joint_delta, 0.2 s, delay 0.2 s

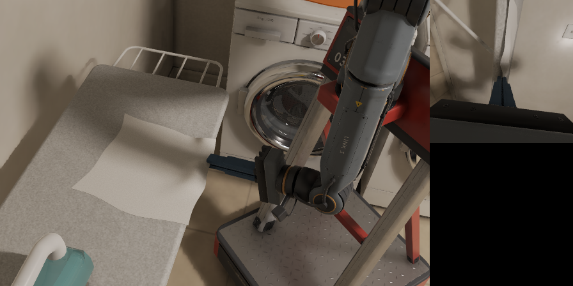R joints -35 35 139 -84 78 83, 490 -24 886, 50 -84 -22, 13 -18 97, 2. Torso joints 561. Camera 961 637 1765, -41 -57 -71, -85 52 6

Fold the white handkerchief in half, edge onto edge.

R503493503496499496498
